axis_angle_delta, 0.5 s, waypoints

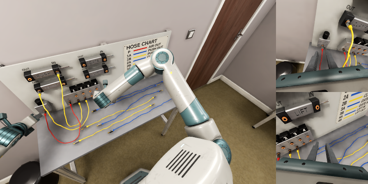R 680 -24 183, 67 -28 -69, -55 -81 -20, 30. L 714 403 168, 73 -16 -66, 12 -92 36, 32. Base. Camera 111 124 868, 54 -38 -75, -51 -85 6

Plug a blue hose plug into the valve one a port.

right position: 1.0 -16.0 -3.4; rotation: -0.17 0.16 -0.97 19.1; gripper: 2.4
left position: -11.0 -8.5 3.0; rotation: 0.35 0.12 0.93 26.6; gripper: 3.5
base: 0.0 0.0 0.0
